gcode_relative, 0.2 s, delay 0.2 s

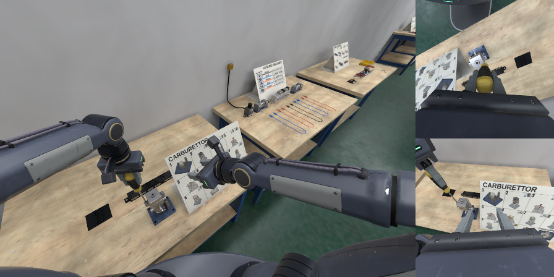R 375 9 324, 51 57 -64, 75 -67 0, 54. L 359 227 301, -1 0 -100, -6 100 0, 29. Base. Camera 54 -5 772, 72 -4 -69, -6 -100 0

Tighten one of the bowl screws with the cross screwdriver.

T2 G91 G1 X0.2 Y0.0 Z2.0 A0.3 B0.0 C10.5 S0.0
